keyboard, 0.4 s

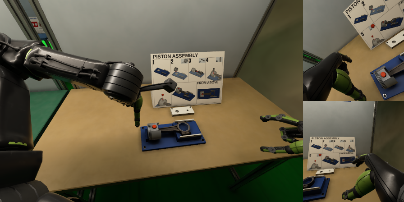R 369 334 223, -52 66 54, 35 -42 84, 86, tips 15 -4 125, 24 97 126, 6 97 126, -10 40 66, -21 39 59. L -56 320 312, -1 100 4, 13 4 -99, 71, tips 15 12 123, 15 -105 124, 6 -44 74, -10 -40 66, -22 -39 60. Base. Head 18 41. Camera 500, 0 66 75, 100 0 0

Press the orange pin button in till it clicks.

L> a1
